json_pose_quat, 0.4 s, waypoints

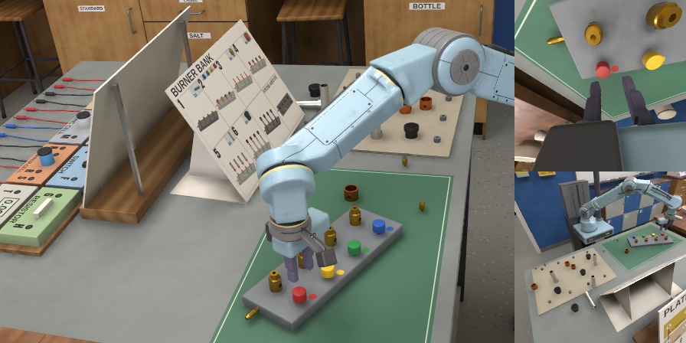R 559 438 90, 0 0 -100, -43 -90 -1, 29. Base. Camera 262 1320 860, 31 -80 -52, -95 -30 -11
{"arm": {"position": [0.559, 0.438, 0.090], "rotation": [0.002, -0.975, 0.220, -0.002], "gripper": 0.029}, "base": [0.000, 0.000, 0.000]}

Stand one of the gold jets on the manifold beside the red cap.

{"arm": {"position": [0.492, 0.304, 0.104], "rotation": [0.000, -0.970, 0.242, 0.000], "gripper": 0.022}}
